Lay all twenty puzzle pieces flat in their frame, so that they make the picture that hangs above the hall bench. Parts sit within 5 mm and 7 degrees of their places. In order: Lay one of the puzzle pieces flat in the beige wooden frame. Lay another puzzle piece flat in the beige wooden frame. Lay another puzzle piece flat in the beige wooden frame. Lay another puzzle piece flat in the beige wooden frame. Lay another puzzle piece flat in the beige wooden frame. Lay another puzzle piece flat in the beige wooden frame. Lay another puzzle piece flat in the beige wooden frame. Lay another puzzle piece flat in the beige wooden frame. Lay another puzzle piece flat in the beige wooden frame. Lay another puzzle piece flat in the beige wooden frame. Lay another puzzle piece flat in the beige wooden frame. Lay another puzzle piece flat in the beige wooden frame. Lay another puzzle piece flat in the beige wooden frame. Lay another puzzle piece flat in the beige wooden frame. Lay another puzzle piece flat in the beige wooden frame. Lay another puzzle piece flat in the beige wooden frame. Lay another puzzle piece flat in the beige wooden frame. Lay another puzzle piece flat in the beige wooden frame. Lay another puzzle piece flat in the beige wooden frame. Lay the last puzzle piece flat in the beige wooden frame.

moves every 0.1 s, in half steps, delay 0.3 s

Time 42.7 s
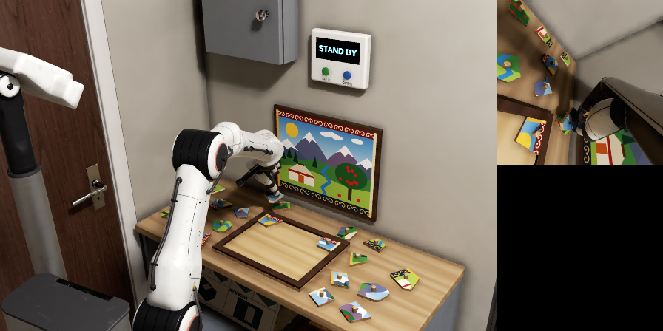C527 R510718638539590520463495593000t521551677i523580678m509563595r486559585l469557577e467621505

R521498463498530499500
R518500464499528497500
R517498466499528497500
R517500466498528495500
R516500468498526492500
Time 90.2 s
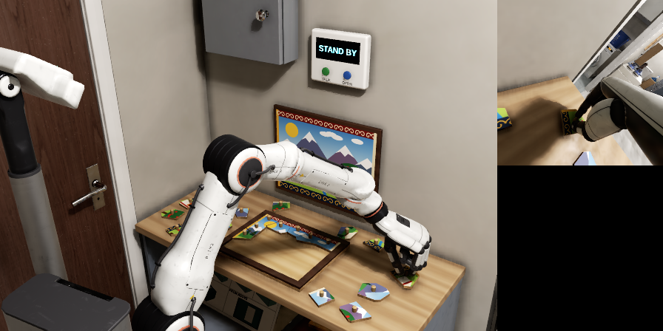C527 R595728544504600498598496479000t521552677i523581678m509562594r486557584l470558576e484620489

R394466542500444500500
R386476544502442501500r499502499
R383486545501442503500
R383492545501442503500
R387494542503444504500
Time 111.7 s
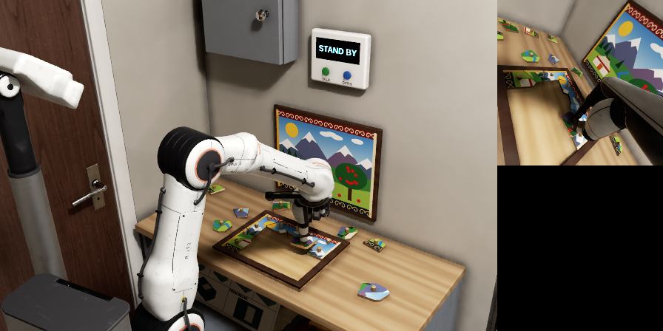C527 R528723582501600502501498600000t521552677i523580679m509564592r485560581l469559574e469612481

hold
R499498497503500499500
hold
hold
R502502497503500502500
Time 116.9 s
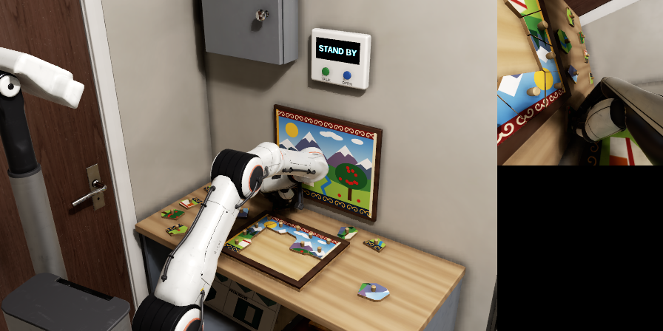C527 R514732646519581555407497537000t521551677i523581680m509562606r486557594l470555584e486642521

Ri502489497m500499495r500500496l501500496
Rt501507498r500500496
Rt501507498m500500495r500500496l501501496
R501500498m500500495r500500496l501501496
R501498498
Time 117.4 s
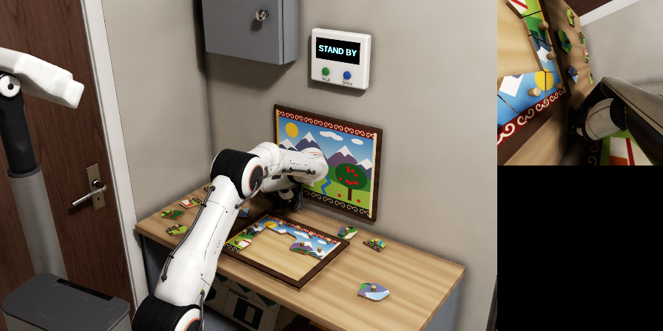C527 R514733646519581555407497537000t521551677i523579679m509561601r486557590l470556581e486642521

R501492498m500500496r500501496l500501497
R501486498i501492498m500501496r500501496l500501497
R500472496t501505498i500494498m500501497r500502498l500501498
R500464491m500501500l500500501
R502460476500506500500m500500502r499501501
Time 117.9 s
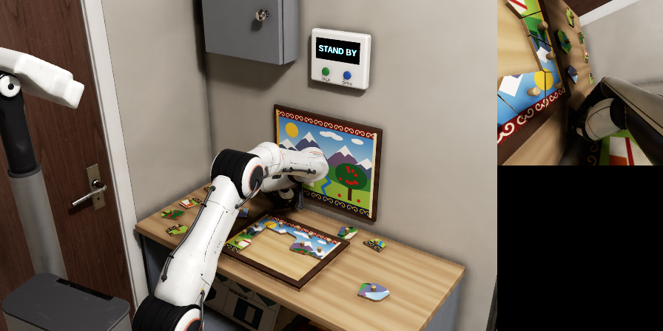C527 R514731646519581555407497537000t521551677i523579679m509562595r486557585l470557576e486642520

R505458459497516501500i501495499
R504454443494532503500
R504454436492546507500
R506454432487554511500t502507499i501494498m500500501r500500501l501500501
R510452430483558514500i501493498m500501500r500501500l501500500
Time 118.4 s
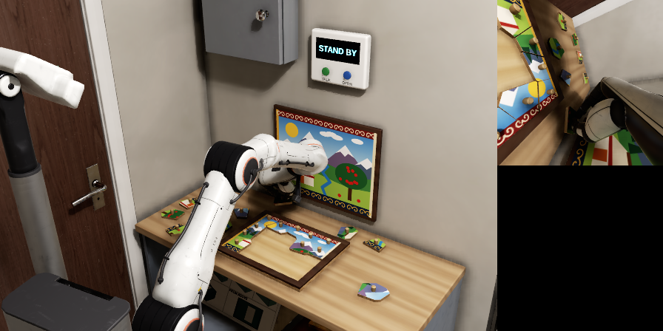C527 R515721638525583550413497549000t521550677i523579679m509562595r485559585l469557577e481630511

R511456431486558513500t501508498m500501499r500501499
R511466431489558512500i501492498m500501497r500501498l500501498
R512476433491556511500i501492497m500500497r500501497
R512484438495552509500t501508498l500501498
R510492446496544503500m500500498
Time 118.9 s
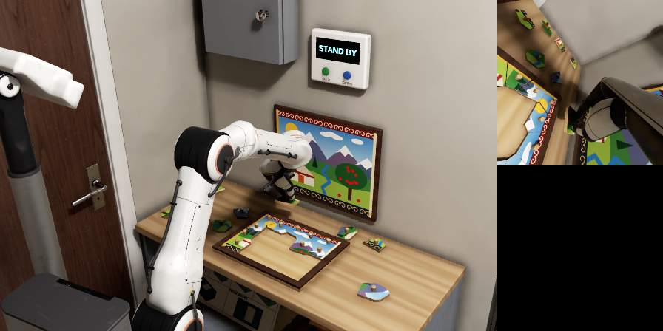C527 R519711619535591524451496587000t521551677i523579679m509563595r486559584l470558576e469616493

R507496456497536498500
R505498462497532496500
R504498463499530497500
R504498468497528496500
R504502472497524494500
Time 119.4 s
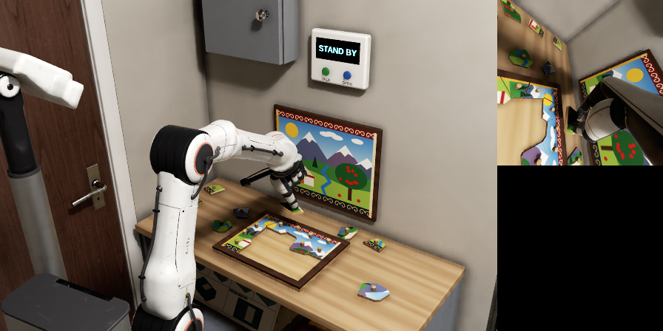C527 R523709604537593508489496599000t521551677i523579679m509563592r486560582l469559574e461611482

R503504474497522494500
R503502474499522493500
R503502474499520493500
R501506473497522494500
R505506471496526491500
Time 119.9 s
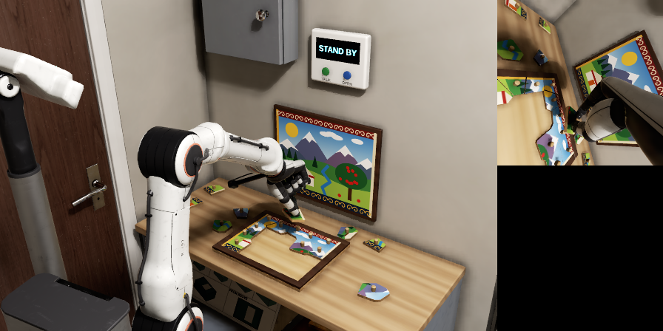C527 R524709596541591498512496599000t521551677i523579679m509563592r486560582l469559574e457609477

R506508469496528491500
R506508469496528491500
R507512463494532490500
R511522451492544486500
R514532442490554485500
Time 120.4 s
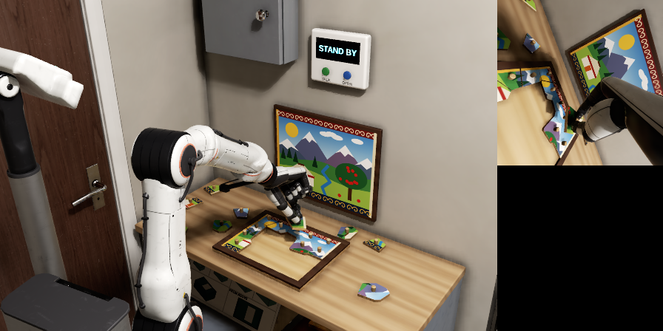C527 R525712587544589486535497594000t521551677i523579679m509563592r486560582l469559574e455609475

R517538436489558487500
R517538441490556490500
R515536453492546493500
R510532469495530497500
R505528482497516498500
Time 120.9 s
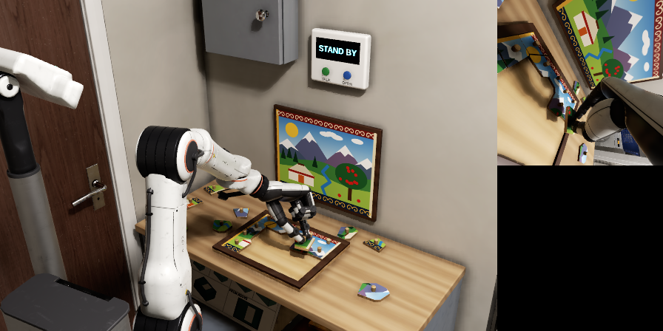C527 R529720570539583460574497567000t521551677i523579679m509563592r486560582l469559574e456611485

R502520492
R499510497t501506498i501494498
Ri501495499m500499502r500500501l501499501
Rm500499503r500499502l501499502
R501498498m500499503
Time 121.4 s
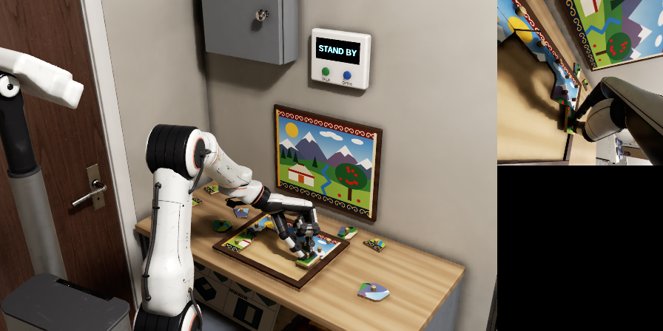C527 R530727566534582453583497556000t521551677i523579679m509563592r486560582l469559574e458613491

Rm500500503r500499502l501499502
hold
hold
R502498497
hold
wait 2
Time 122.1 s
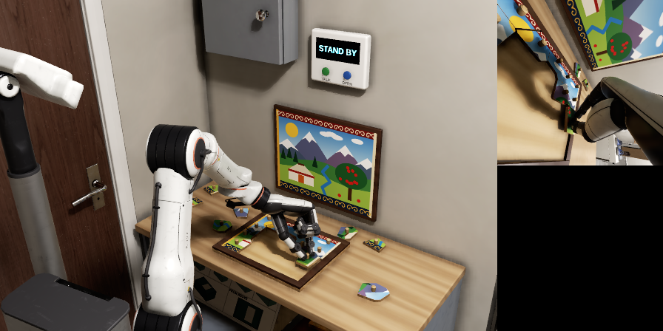C527 R530727566534581453583497556000t521551677i523579679m509562596r486558585l470557577e458613491

R498498499500496500500
R496500500500492500500
R497504498
R499506497
R501508498
R501508498
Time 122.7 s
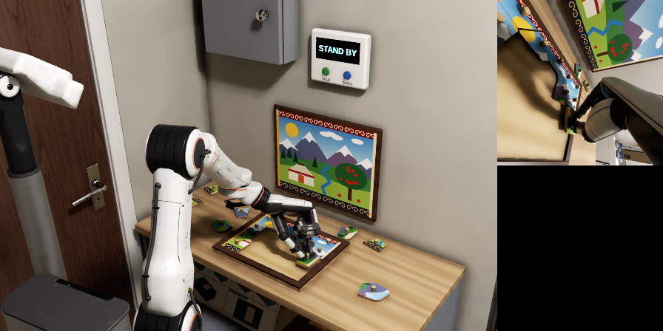C527 R530727566536581454581497559000t521551677i523579679m509562596r486558585l470557577e458613491

R504506500
R508502502
R510502503
R510502503
R506502501
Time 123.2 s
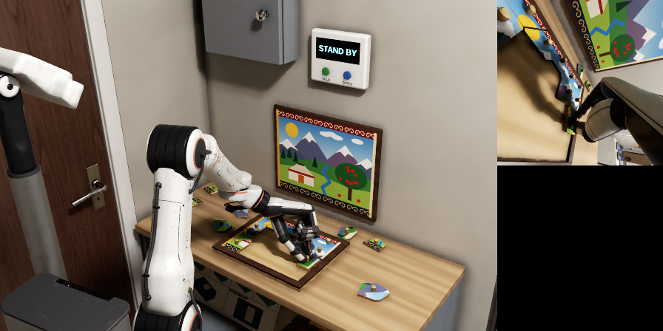C527 R530729566536581454581497559000t521551677i523579679m509562596r486558585l470557577e458613492

R503500499t500504499i500495498
Rt500502500i500499500
Rt500500499i500501500
R499498497t500499500i500502500
Rt500499500i500503500
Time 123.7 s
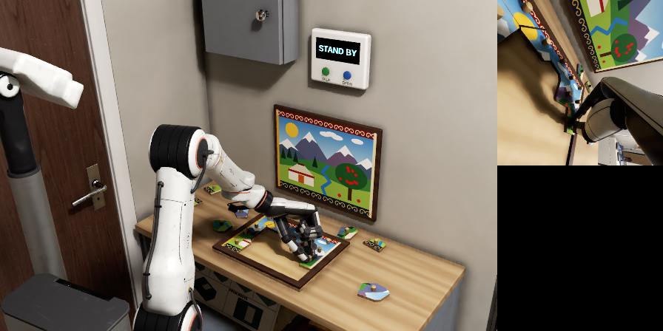C527 R532730567536581454581497559000t521550677i523579679m509562596r486558585l470557577e459614493

Rt500498500i500503500
R501496498t500495500i499507500m500500501r500500501l500500501
R501488498t501493500i499508499m500499504r500500503l500499502
R497480501t501496500m500498505l500499502
R490466510503498502500t501500500i499503500m500498505r500500503l500500502
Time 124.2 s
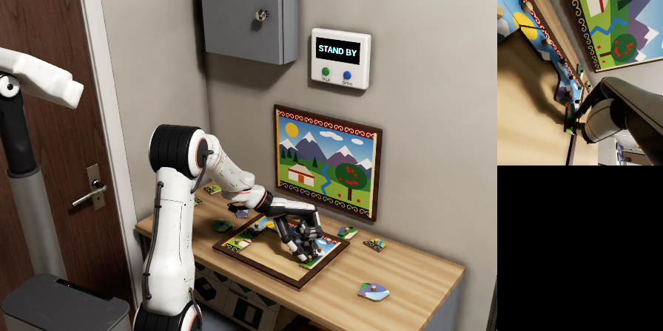C527 R532730567536581454581497559003t521548677i523582679m509563596r486558585l470557577e459614493

R482458524507498504500t500502500m500500503r500500503l500500502
R467462546509500508500m500501503l500500502
R453474568515500511500i500499499r500500503l500500502
R445484577516498512500m499501502r500500503l501500502
R443486581516498512500r500499502l501500502
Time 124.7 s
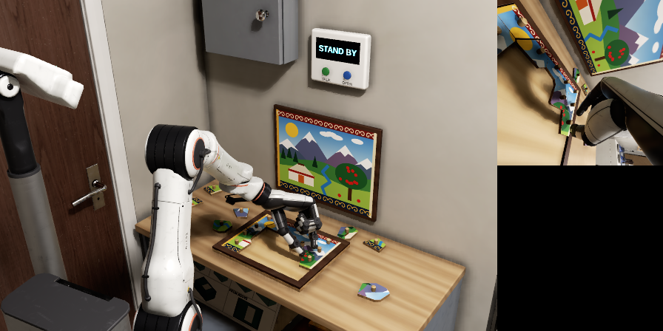C527 R529722571535584458580497559010t522544677i522589679m509561603r486558590l469556581e457613490

R443490581516498512500r500499502l501500502
R444492579518498512500l500499502
R445492582518498512500
R447494583517500514500
R448498581517500514500
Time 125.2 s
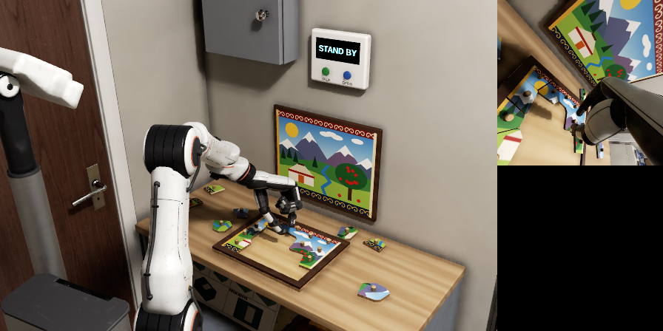C527 R514719594526592471580496560009t522544677i522588678m509562605r486557593l470556584e455615497

R448500581520498513500
R446504580520498513500
R447510578518498512500
R449512579518498512500
R450510577518498512500
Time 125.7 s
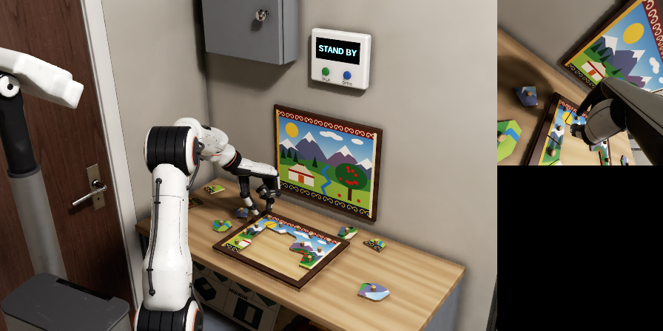C527 R498719617515598486580497560009t522544677i522588678m509562605r486557594l469555585e453620507

R460510560516498509500
R475514536512498507500
R488516516509500505500
R498516503
R502510497
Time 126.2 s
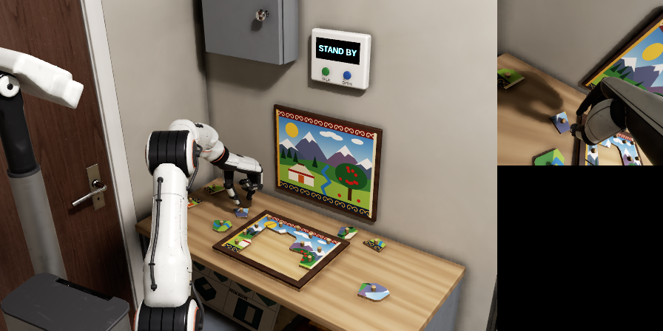C527 R485723638506600499580496560009t522544677i522588678m509562605r486557594l469555585e451626516

hold
hold
R501498498
R501500498
R501512498
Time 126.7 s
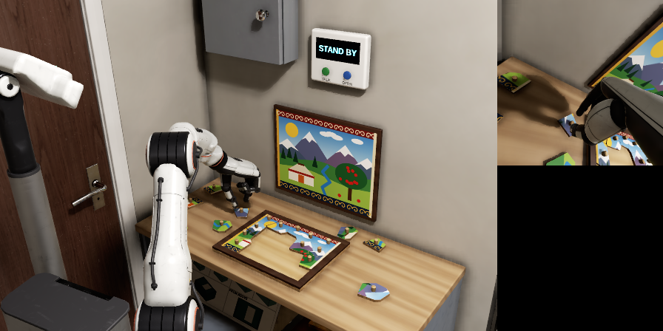C527 R484726639504600501580496560009t522544677i522588678m509562605r486557594l469555585e452627516

R502526497t500503500i500499500
R502530497t500505500i500496501
R501522498t500505500
R499512497t499505500i500495500
R500504496t500505500i501493500
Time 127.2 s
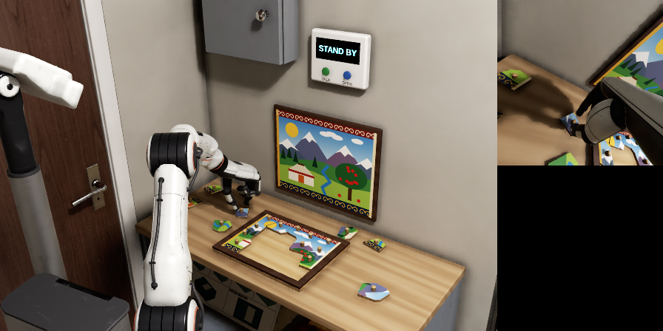C527 R484731639504600501580496560007t522547677i522588678m509562605r486557594l469555585e452628518

R500502496t500505500i501493500
Rt500505500i501496500
Rt500503499i500495498r500500499l501501499
Rt500506498i501492497m501500496r500500496l501501496
hold
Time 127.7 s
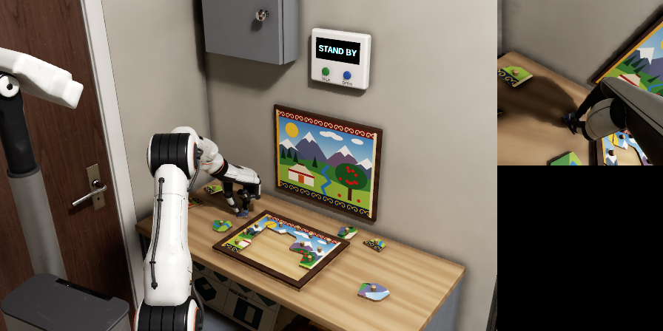C527 R484732639504600502580496560000t521552677i523581680m508562605r486557594l469555585e452629518

Rt501509498i502491498m500500495r500500496l501501496
R502498497m500500495r500500496l501501496
R500496496
R500490496i501491497m500500496r500501496l500501497
R502484497m500500496r499501496l500501497
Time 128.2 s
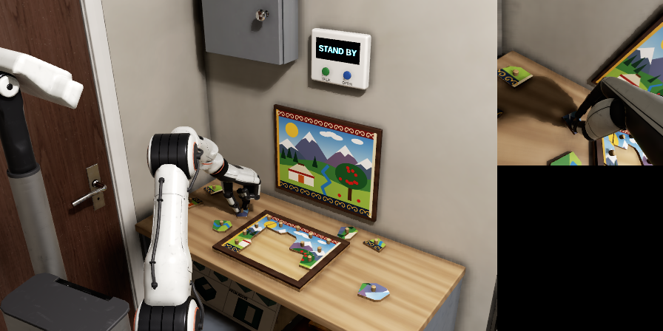C527 R484732639504600501580496560000t522552677i523581679m509562599r486557589l470557579e452629518

R502472497500498500500
R504464493500494500500m500500496r499501497l500501498
R515460474500480500500
R527460451500466500500
R534464439502460501500m500501499r500502498
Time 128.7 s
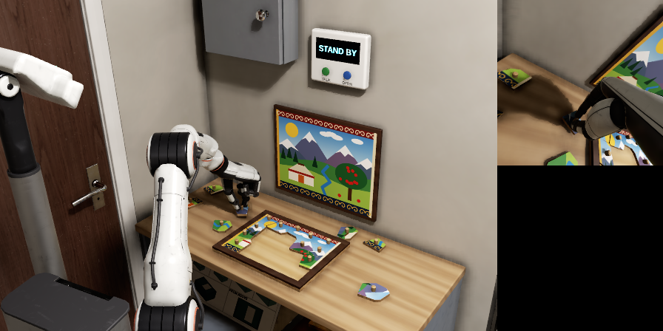C527 R484727638504600502579496562000t522552677i523580679m509563594r486558583l470558575e452627516

R535472437501458503500
R534478439499458502500
R530486450499466502500
R524494461501474503500
R523498463501476503500
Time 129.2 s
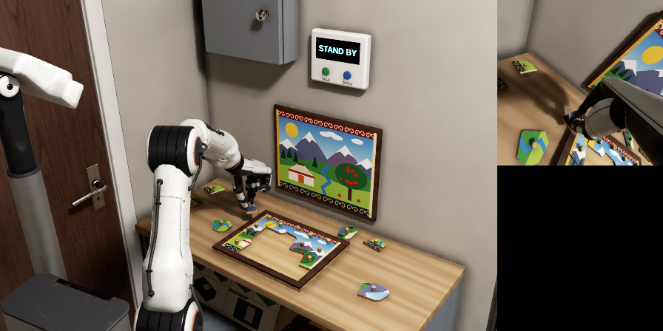C527 R492719624504600503551496586000t522552677i523580679m509564591r486560581l469559574e457615497

R523500463499476502500
R521500463499476502500
R520502465500476500500
R520502465500476500500
R521504466499476502500
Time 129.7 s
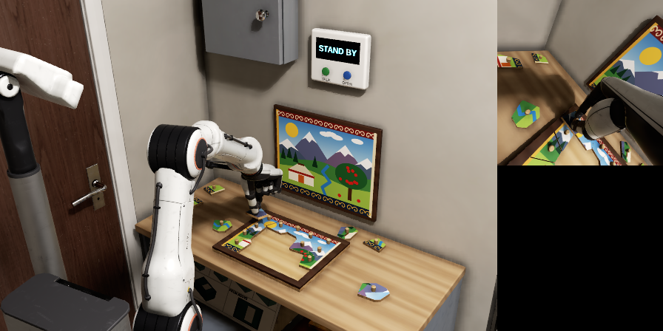C527 R498719615502600503529496596000t522552677i523580679m509564591r486560581l469559574e459613490

R521506466499476502500
R520512465501476503500
R521522463499472502500
R518526471500476500500
R508524486
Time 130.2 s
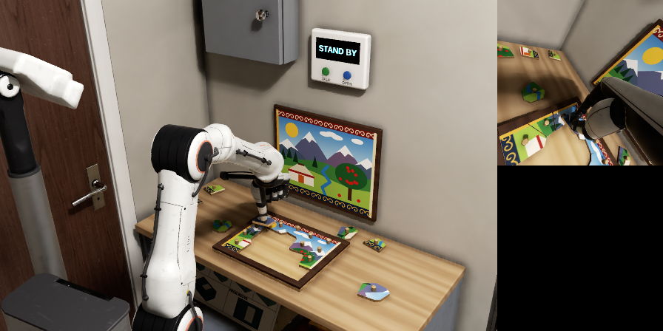C527 R503721606501600504506496600000t522552677i523580679m509564591r486560581l469559574e463612487

R500516496
hold
R499500497
hold
hold
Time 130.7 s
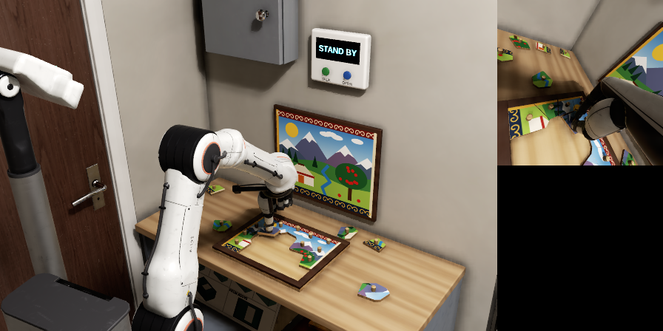C527 R505726603501600504496496600000t522552677i523580679m509564591r486560581l469559574e465613488

hold
R498500499
R497500501
R497504501
R498506499
R499508497
R498508499
R499506502
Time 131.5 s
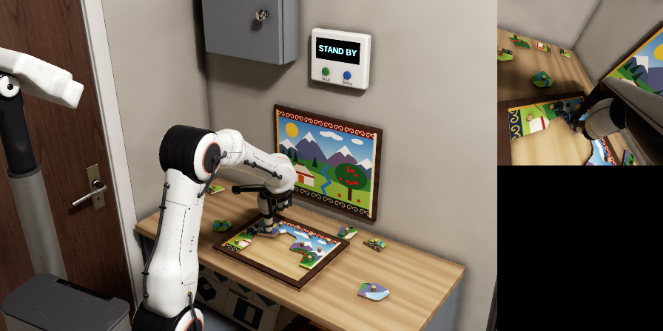C527 R504727603501600504496496600000t522552677i523580679m509564591r486560581l469559574e466613489

R498502503
R499500506
R499500506
R498500503
R498500499t501507498i501494498
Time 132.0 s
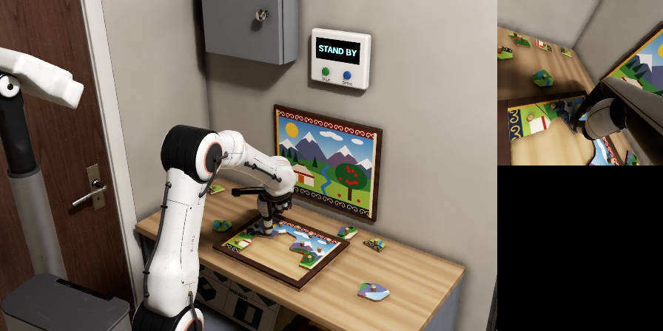C527 R504729604501600504496496600000t522552677i523580679m509564591r486560581l469559574e466614490

R498500499t500503499i500498499
R500498500t500500499i500501500
Rt500499500i500502500
Rt501499500i500503500
Rt500498500i499503500
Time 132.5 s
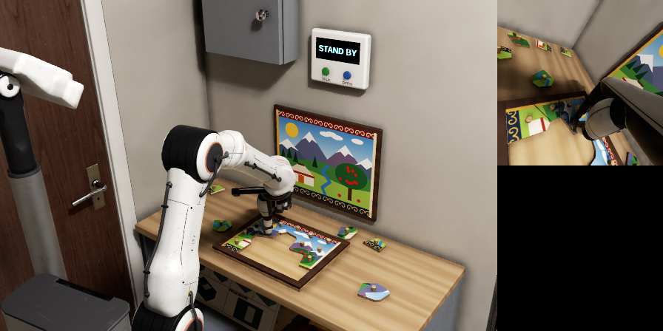C527 R504729605501600504496496600000t521550678i523580679m509564592r486560581l469559574e466614491

R498496499t500496500i499506500m500499502r500499502l500499502
R499488497t500493499i499507500m500499507
R498478499t500495499m500500506r500498509l501496505
R491466511500502500500t500498500m500501506l501498505
R482460529t500501500m500500503r500499506l500499503
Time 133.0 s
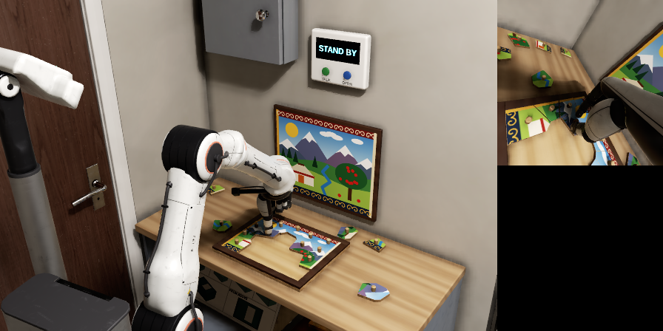C527 R504729605501600504496496600007t521546677i522586678m509563594r486559583l469558576e466614491

R468464553500504500500m499500503r500500503l501500502
R455476573500506500500m499500503r500500503l501500502
R445484586500506500500m500500503
R445488591503506499500m500500503r500500502l500500503
R446490593503506499500
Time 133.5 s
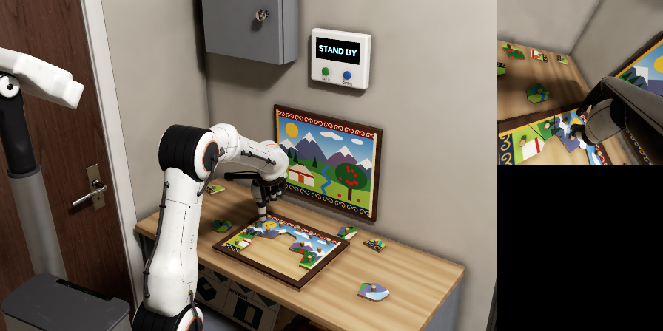C527 R497720616501600503499497600011t521544677i522589679m509563601r486558592l470555581e464615494

R447492592503506499500m500499502l500500502
R446496589503504499500m500499502
R444496592503504499500
R447498590503506499500
R448502588504506500500
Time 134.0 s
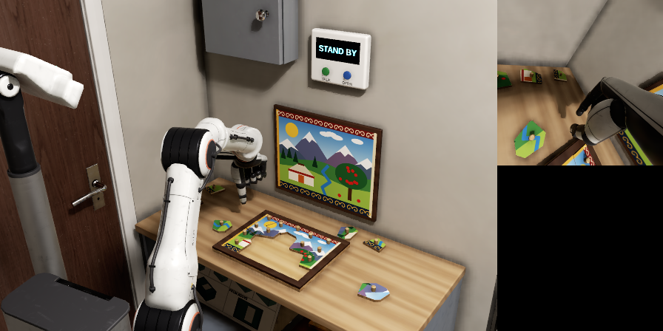C527 R482719642501600502504498600010t521544677i522589679m509562605r486558594l470555584e461623510

R445508586504506500500
R445512586504506500500
R447512583504506500500
R454510578503504499500
R463510562503504499500
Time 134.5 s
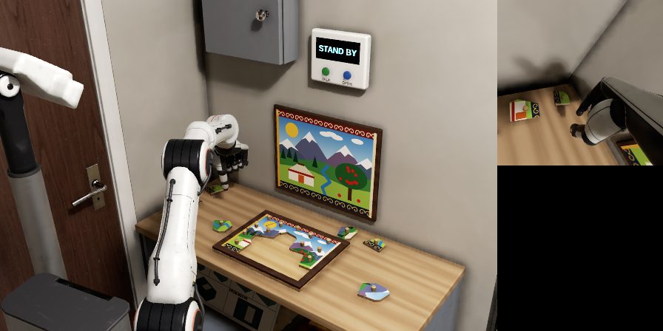C527 R467720667501600502510498599010t521544677i522589679m509562605r486558594l470555584e457639528

R472514546
R484516528504502500500
R494516510
R499510502
R501502498
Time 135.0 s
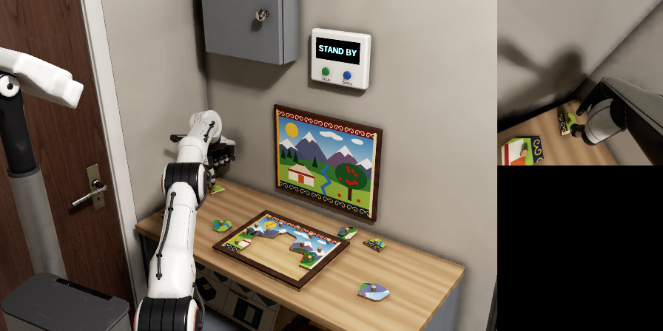C527 R458725682501600502513497599010t521544677i522589679m509562605r486558594l470555584e453659541

hold
hold
hold
hold
hold
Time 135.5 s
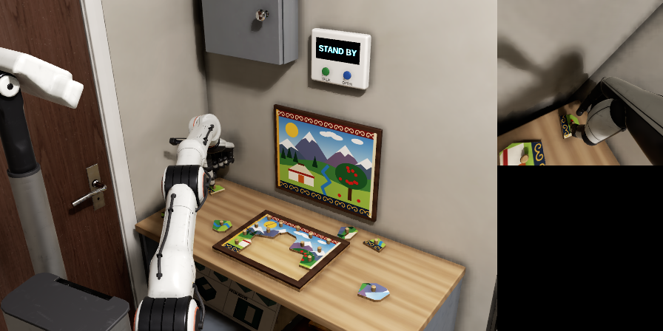C527 R458726683501600504514496599010t521544677i522589679m509562605r486558594l470555584e453659541

R502496497
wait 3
R501508494
R502520492t500503500i500496500
R501526494t500506500i500493500
R499522497
R499514497t500505500i501493500
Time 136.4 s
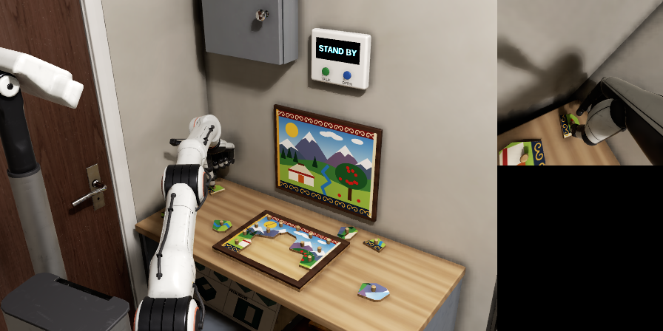C527 R458728682501600504514496599009t521545677i522589679m509562605r486558594l470555584e453659541

R502504497t500505500i501493500
R502498497t500505500i501493500
Rt500503499i500496498
Rt500506497i501493496m500500496r500500497l501501497
Ri501493497m500499495r500500496l501501496
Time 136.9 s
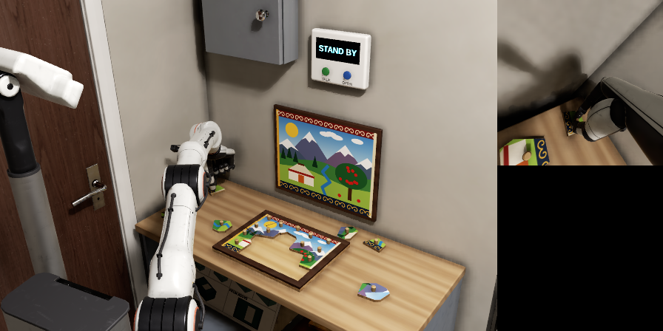C527 R458732682501600504514496599000t521551677i523580680m509562605r486558594l470555584e453659541

Rt501509498i502491498r500500496
Rt501508498i501492498m500500495r500500496l501501496
R501494498i501492498m500500495r500500496
R501492498t501508498r500500496l500501497
R502488497m500500496r500501496l500500497
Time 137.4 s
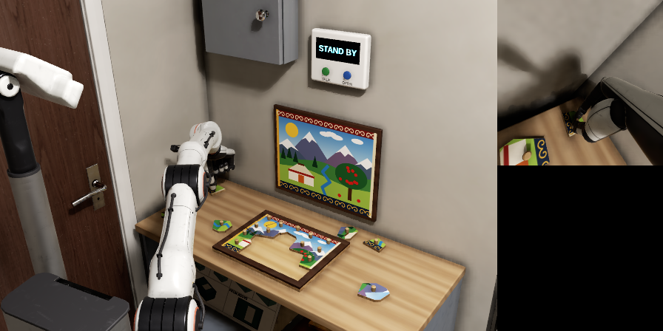C527 R458732682501600504514496599000t521551677i523579679m509561600r486558589l470557580e453659541

R502482497
R500472496m500501496r499501497l500501497
R503464490
R514460467500498500500m500501498r499502498
R529460440500496500500
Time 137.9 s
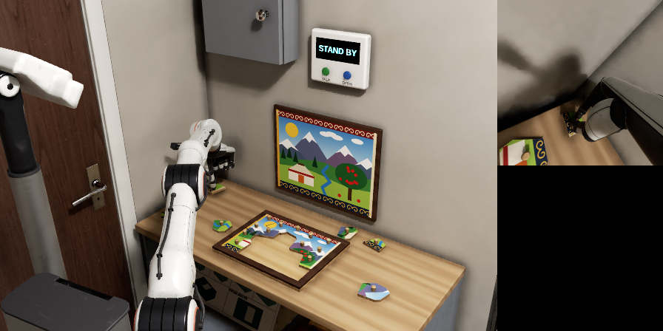C527 R458729682501600504514496599000t521551677i523579679m509562594r486558584l470557575e453658541

R539460419500494500500
R543468407499494502500
R548476398497494501500
R552486391497492501500
R556490384497492501500
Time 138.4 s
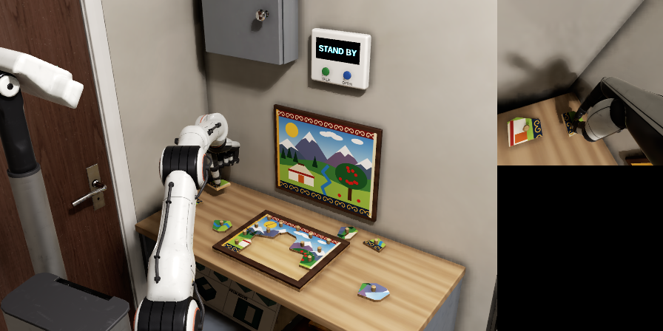C527 R466719666501600505510495599000t521551677i523579679m509563592r485560582l469558574e456637526

R557490381497492501500
R559492377496492500500
R560494376495492502500
R559496377496492503500
R559498382497492501500
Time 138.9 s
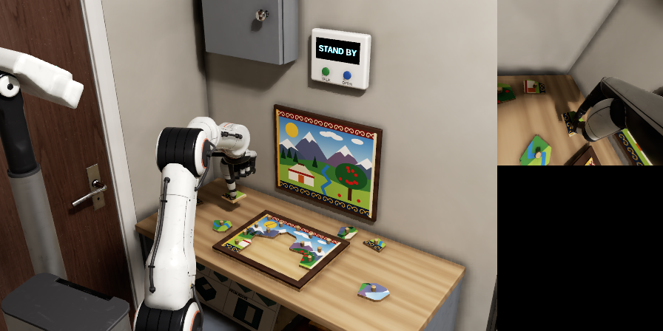C527 R480716635502600506503494600000t521551677i523579679m509563592r485560582l469558574e460618502

R558500384496492500500
R559502382495492502500
R560504385495492502500
R562506386495492502500
R561508387496492503500
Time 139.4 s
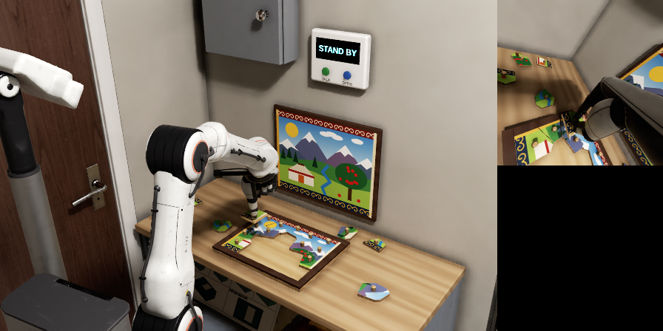C527 R496716603501600506496494600000t521551677i523579679m509563592r485560582l469558574e460610481

R562510386497492501500
R560510385496492500500
R558510388496492500500
R550518402496492500500t502508498m500500499
R536528428495494502500
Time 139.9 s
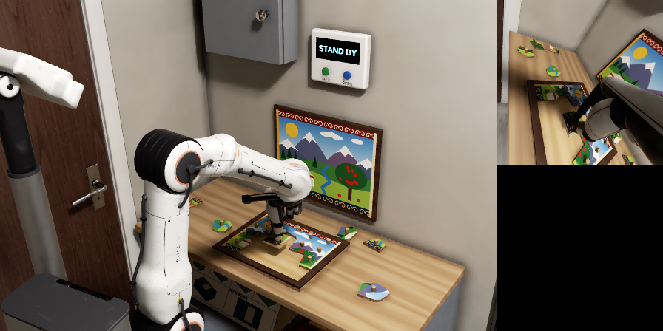C527 R513718571501600506489494599000t521551677i523579679m509563592r485560582l469558574e457608469

R520532456495496502500
R508526482
R502516497
hold
hold
